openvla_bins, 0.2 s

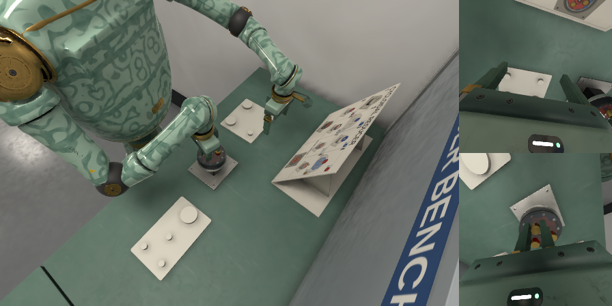R -77 7 813, 0 54 84, -59 -68 44, 19. L 167 -115 894, 1 54 84, -64 65 -41, 108. Base. Camera 806, -1 -54 -84

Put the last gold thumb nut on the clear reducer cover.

128 128 128 128 174 201 22 128 128 128 128 128 128 250 128 128 128
